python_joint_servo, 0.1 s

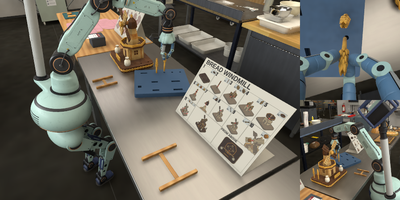R joints 34 26 74 6 72 -54, 461 -304 135, 0 1 -100, 95 32 0, 9, tips 0 -25 147, 7 2 148, -5 2 148. Torso joints 230. Base. Camera -423 -1042 690, 56 56 -61, 70 -71 0
arm.servo_j([0.596, 0.462, 1.291, 0.108, 1.259, -0.945])
arm.gripper.move(0.009)
arm.move_thumb(0.000, -0.025, 0.147)
arm.move_index(0.007, 0.002, 0.148)
arm.move_middle(-0.005, 0.002, 0.148)
torso.move(0.230)
base.move(0.000, 0.000, 0.000)

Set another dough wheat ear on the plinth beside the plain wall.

arm.servo_j([0.595, 0.458, 1.268, 0.100, 1.289, -0.939])
arm.gripper.move(0.000)
arm.move_thumb(0.000, -0.022, 0.146)
arm.move_index(0.000, -0.001, 0.145)
arm.move_middle(0.002, -0.001, 0.145)
